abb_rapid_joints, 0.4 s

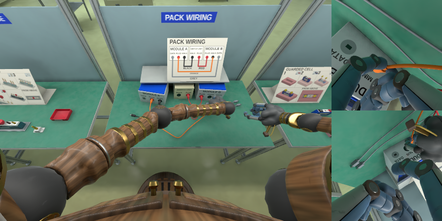R joints 93 106 -136 117 42 5 38, 545 -547 205, 65 30 -70, 63 29 72, 0, tips 0 35 114, 25 0 179, 0 -8 139, -25 0 179. L joints -28 57 -75 51 13 -72 86, 706 -372 73, 66 -3 -75, -75 5 -66, 0, tips 0 -34 115, 12 0 178, 0 8 140, -12 0 178. Torso joints 496. Base. Head 0 56. Camera 107 -7 878, 56 0 -83, 0 -100 0
T_ROB_R: MoveAbsJ [93.0,105.7,-136.2,116.7,41.7,5.2,38.1], vmax, fine, tool0;
T_ROB_R: g_MoveTo 0.0;
T_ROB_R: Set_thumb [0.0,34.9,114.4];
T_ROB_R: Set_index [25.2,-0.1,179.3];
T_ROB_R: Set_middle [-0.2,-8.2,138.8];
T_ROB_R: Set_ring [-24.8,0.1,178.9];
T_ROB_L: MoveAbsJ [-28.2,56.8,-75.3,50.6,12.8,-72.0,85.5], vmax, fine, tool0;
T_ROB_L: g_MoveTo 0.0;
T_ROB_L: Set_thumb [0.0,-34.2,114.5];
T_ROB_L: Set_index [11.8,-0.4,178.4];
T_ROB_L: Set_middle [-0.3,8.2,139.5];
T_ROB_L: Set_ring [-11.7,-0.5,178.3];
Set_torso [495.6];
Set_base [0.0,0.0,0.0];
Set_head [0.1,56.1];

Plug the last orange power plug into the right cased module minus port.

T_ROB_R: Set_thumb [0.0,34.0,120.6];
T_ROB_R: Set_index [25.2,0.2,179.7];
T_ROB_R: Set_middle [0.0,-15.6,127.2];
T_ROB_R: Set_ring [-25.0,0.0,179.4];
T_ROB_L: MoveAbsJ [-31.0,57.8,-73.5,42.9,14.3,-67.0,83.9], vmax, fine, tool0;
T_ROB_L: Set_thumb [0.0,-34.5,121.5];
T_ROB_L: Set_index [-0.3,-0.7,171.7];
T_ROB_L: Set_middle [0.0,15.4,127.3];
T_ROB_L: Set_ring [1.2,-0.6,170.5];
Set_base [-0.1,-0.1,0.0];
